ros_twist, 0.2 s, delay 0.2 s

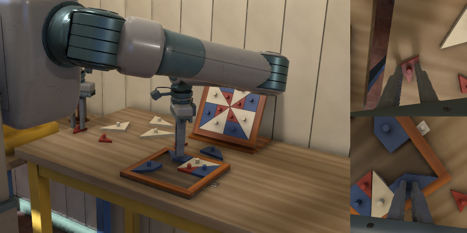R 537 -96 857, 0 0 -100, 66 76 0, 12. L 503 361 846, 0 0 -100, 42 -91 0, 27. Base. Camera -541 -922 1423, 75 59 -31, 63 -78 3

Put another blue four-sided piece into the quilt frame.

right_twist: {linear: {x: 0.000, y: 0.000, z: 0.000}, angular: {x: 0.00, y: 0.00, z: 0.00}}
right_gripper: {position: 0.000}
left_twist: {linear: {x: -0.001, y: -0.002, z: -0.001}, angular: {x: 0.00, y: 0.00, z: 0.00}}
left_gripper: {position: 0.027}
cmd_vel: {linear: {x: 0.000, y: 0.000}, angular: {z: 0.00}}
